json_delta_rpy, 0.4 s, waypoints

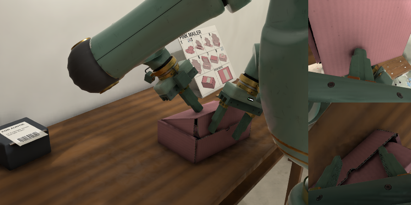R 250 100 74, 14 40 -91, 16 90 42, 70. L 331 132 118, -33 -53 -79, 16 -85 50, 0. Base. Camera -317 619 463, 81 -44 -38, -48 -88 0

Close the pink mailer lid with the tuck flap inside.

{"right": {"position": {"x": 0.5, "y": -13.5, "z": 3.0}, "rotation": {"roll": 0.1, "pitch": -0.2, "yaw": -0.4}, "grip": 0.64}, "left": {"position": {"x": -2.7, "y": 0.6, "z": -2.4}, "rotation": {"roll": 0.2, "pitch": 0.3, "yaw": -0.2}}}
